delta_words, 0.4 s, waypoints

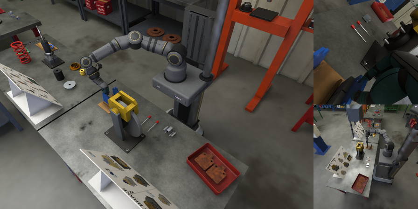R -315 871 885, 0 100 0, 74 0 -67, 7, tips 13 25 104, 13 53 105, 5 36 55. Base. Camera 987, 0 74 67, 100 0 0

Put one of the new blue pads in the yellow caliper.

R left 2 up 93 near 23 cw 19 close 7t503529486i505470485m500501498
